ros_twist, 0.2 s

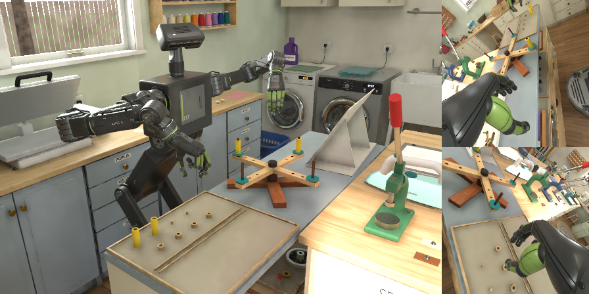R 403 -386 163, 1 0 -100, 82 57 1, 35, tips 15 22 124, 24 72 125, 7 72 125, -10 40 66, -21 39 59. L 316 289 206, -1 0 -100, -46 89 0, 72, tips 15 -3 124, 21 -90 125, 4 -90 126, -12 -91 121, -28 -93 108. Base. Camera 1088 -1209 663, -54 76 -36, 82 57 -2

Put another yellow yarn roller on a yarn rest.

right_twist: {linear: {x: -0.046, y: -0.183, z: -0.043}, angular: {x: 0.00, y: 0.00, z: 0.00}}
right_gripper: {position: 0.034}
right_thumb: {thumb_x: 0.000, thumb_y: 0.000, thumb_z: 0.000}
right_index: {index_x: 0.000, index_y: 0.000, index_z: 0.000}
right_middle: {middle_x: 0.000, middle_y: 0.000, middle_z: 0.000}
right_ring: {ring_x: 0.000, ring_y: 0.000, ring_z: 0.000}
right_little: {little_x: 0.000, little_y: 0.000, little_z: 0.000}
left_twist: {linear: {x: 0.000, y: 0.000, z: 0.000}, angular: {x: 0.00, y: 0.00, z: 0.00}}
left_gripper: {position: 0.072}
left_thumb: {thumb_x: 0.000, thumb_y: 0.000, thumb_z: 0.000}
left_index: {index_x: 0.000, index_y: 0.000, index_z: 0.000}
left_middle: {middle_x: 0.000, middle_y: 0.000, middle_z: 0.000}
left_ring: {ring_x: 0.000, ring_y: 0.000, ring_z: 0.000}
left_little: {little_x: 0.000, little_y: 0.000, little_z: 0.000}
cmd_vel: {linear: {x: 0.000, y: 0.000}, angular: {z: 0.00}}
